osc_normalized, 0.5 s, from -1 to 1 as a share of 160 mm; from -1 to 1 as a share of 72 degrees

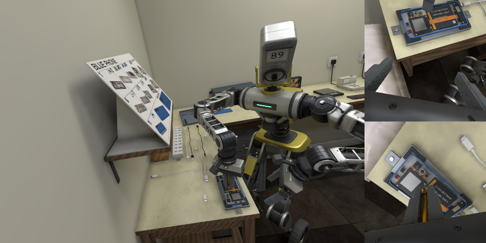R 481 62 61, 0 0 -100, 33 -94 0, 9. L 406 189 67, 25 -56 -79, -92 -40 0, 107. Base. Camera 899 425 612, -51 -75 -41, -77 62 -17

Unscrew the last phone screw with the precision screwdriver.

[-0.005, 0.016, 0.010, 0.000, 0.000, -0.168, 1.00, -0.002, 0.005, 0.000, 0.000, 0.000, 0.000, -0.95, 0.000, 0.000, 0.000]
